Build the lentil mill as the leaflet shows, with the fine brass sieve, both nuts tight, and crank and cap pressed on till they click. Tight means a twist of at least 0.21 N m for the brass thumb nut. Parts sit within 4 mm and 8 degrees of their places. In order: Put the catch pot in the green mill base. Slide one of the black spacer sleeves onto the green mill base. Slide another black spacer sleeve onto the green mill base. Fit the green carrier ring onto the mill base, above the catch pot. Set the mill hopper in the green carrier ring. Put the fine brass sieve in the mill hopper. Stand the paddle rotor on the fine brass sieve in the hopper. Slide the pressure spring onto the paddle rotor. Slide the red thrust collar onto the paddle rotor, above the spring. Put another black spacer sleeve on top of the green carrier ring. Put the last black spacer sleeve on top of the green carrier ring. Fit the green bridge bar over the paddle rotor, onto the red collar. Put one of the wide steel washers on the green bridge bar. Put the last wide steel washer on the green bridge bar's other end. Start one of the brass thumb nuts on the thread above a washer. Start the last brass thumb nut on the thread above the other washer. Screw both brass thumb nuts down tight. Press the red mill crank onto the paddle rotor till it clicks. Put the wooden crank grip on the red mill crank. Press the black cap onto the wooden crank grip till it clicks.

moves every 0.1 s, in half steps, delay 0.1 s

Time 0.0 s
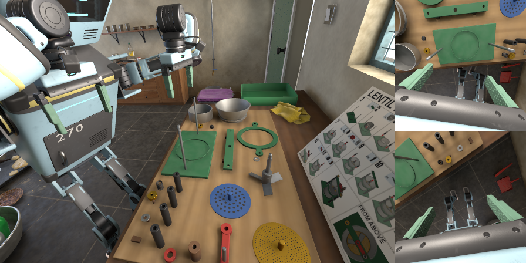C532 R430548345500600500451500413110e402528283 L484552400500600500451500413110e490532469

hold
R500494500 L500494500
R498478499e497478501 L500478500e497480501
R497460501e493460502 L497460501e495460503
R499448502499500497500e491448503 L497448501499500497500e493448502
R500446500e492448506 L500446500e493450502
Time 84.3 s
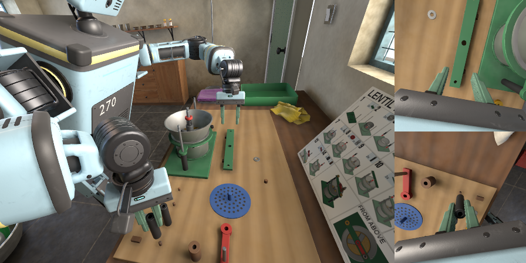C532 R471591303501600499406501467019e406523263 L529595411496597474402501519048e499528494

R511414552
R510414560
R510414566e548450520
R511418569e554442528
R515424572e557442533
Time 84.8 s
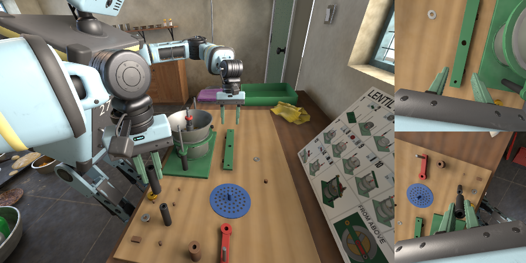C532 R473568317501600499406500467019e416513266 L529595411496597474402501519048e499528494

R517430577e559444538
R519444586e565446546
R518460594502500501500e569450554
R518480600e573456561
R518498600e572468563
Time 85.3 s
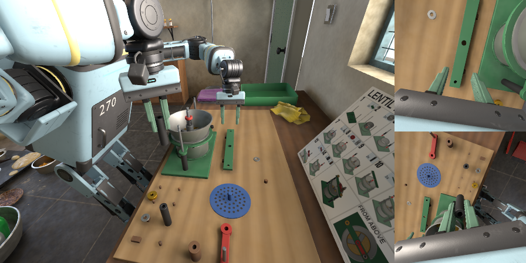C532 R478551339500600499406500467019e432498277 L529595411496597474402501519048e499528494

R518512594e568480562
R517516583e559484559
R511514562
R506510540
R505504518
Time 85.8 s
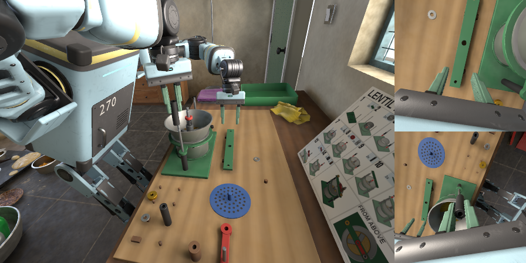C532 R482553362500600499406500467019e449491293 L529595411496597474402501519048e499528494

hold
hold
hold
R498502499
R498504499
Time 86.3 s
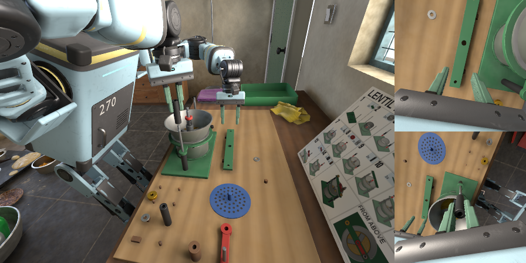C532 R483554364500600500406500467019e451491295 L529595411496597474402501519048e499528494

R498508499498500499500
R500510500
R499510502
R499510502
R500510500
